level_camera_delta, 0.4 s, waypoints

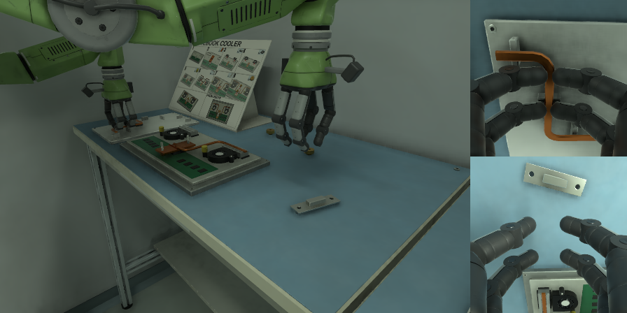R 119 179 505, 0 100 0, -76 0 -65, 21, tips 19 -19 147, 18 19 147, -18 19 147, -18 -19 147. L -345 270 873, 1 100 1, -65 0 76, 3, tips 18 10 130, 18 -9 130, -18 -9 130, -18 10 131. Base. Camera 283, 0 39 92, 100 1 0

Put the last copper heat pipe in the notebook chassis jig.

R500500500500500500501t500500500i500500500m500499500r500500500 L500460500500500500497t500499499i500504498m500505497r500495497 B500500500
